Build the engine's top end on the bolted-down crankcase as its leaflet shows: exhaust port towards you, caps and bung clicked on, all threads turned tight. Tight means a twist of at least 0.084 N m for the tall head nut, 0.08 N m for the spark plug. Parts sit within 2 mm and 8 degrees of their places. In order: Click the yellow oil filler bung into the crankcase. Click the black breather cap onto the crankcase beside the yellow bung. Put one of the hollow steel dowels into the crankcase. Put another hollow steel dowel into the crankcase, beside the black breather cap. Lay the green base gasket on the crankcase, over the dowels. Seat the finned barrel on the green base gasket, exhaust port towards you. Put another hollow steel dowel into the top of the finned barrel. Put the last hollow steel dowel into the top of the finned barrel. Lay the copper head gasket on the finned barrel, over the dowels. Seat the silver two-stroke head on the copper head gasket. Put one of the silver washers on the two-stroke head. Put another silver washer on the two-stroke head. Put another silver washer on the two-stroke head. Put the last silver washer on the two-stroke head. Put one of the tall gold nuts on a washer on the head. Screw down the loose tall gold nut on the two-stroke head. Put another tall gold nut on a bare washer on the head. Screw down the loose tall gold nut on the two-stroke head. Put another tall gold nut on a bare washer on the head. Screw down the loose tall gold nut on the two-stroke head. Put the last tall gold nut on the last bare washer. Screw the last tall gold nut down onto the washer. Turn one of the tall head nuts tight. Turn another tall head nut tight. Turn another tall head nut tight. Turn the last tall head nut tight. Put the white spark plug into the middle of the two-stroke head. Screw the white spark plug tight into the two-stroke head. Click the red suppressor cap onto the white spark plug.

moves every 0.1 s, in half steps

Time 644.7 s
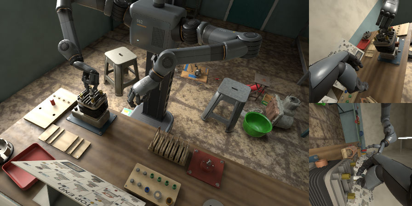C545 R436652416504571429596478483000t513537623i524555623m506544569r487540562e389583527 L498645396500600500586500552047t517485624i526422625m506422625r487460566e607585429

R501494498497526501500t510535481m500500497
R501494498499524502500
R503494499499522502500t512536481i498472484m500500497r500501497
R500494500497520501500
R498494499497520501500
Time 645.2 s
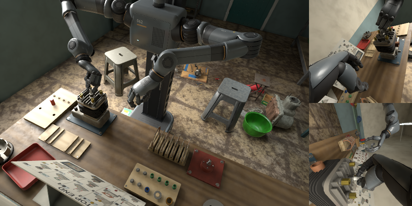C545 R437653416489571430590478463000t512536623i524553622m506544565r487541558e387596535 L498645395500600500586500552047t517485624i526422625m506422625r487460566e607585429

R498492499497520501500t513538480i498474484m500501498r500501499e500560517
R497492497497524501500e502562516
R498492495497534501500e506574507
R498492495497542501500e510580497
R495490496497530501500e509554495
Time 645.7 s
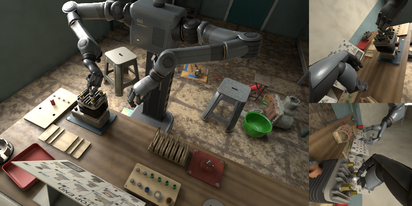C545 R437653416471571436577478440000t511537623i524553622m506545563r487542557e389615537 L499645396500600500586500552047t517485624i526422625m506422625r487460566e607585429

Rt515537480r500501500e503518497
hold
hold
Re496482494
R493492495t515538479i498475485e493466491
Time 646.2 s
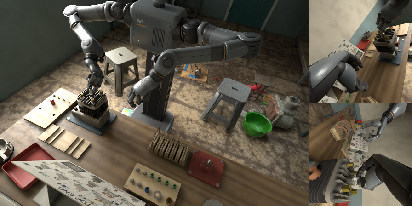C545 R437653416468571438574478437000t512537623i524553622m506545563r486543557e389616537 L499645395500600500586500552047t517485624i526422625m506422625r487460566e607585430

Re492452488
Re493446486
Re494450487
Re496454483
R495494491t513536480i498473484e498452484 L501500498
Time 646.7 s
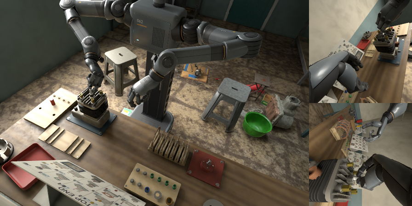C545 R437653417468571438574478436000t515538623i524554623m506545563r486543557e387604534 L498645396500600500586500551047t517485624i526422625m506422625r487460566e607585429

Re500456483
Re499458487
Re501460486
Re505464483
Rt509528487i498479488e503466486
